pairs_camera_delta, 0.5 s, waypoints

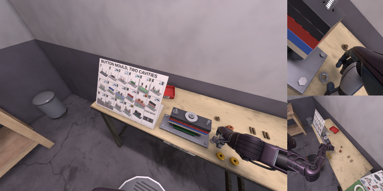R 360 215 520, 0 70 72, 43 -65 63, 23, tips 13 13 91, 14 61 91, 5 37 62, -8 34 55, -18 33 50. Base. Camera 560, 0 -69 -72

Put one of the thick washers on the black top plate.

position x=-1 y=+22 z=+22 rotation rx=+0.1 ry=+0.0 rz=+0.0 grip=-1 thumb thumb_x=+0 thumb_y=+3 thumb_z=-2 index index_x=-1 index_y=+3 index_z=+0 middle middle_x=+0 middle_y=-1 middle_z=+1 ring ring_x=+0 ring_y=+0 ring_z=+0 little little_x=+0 little_y=-1 little_z=+1 | base forward=+0 left=+0 turn_left=+0.0
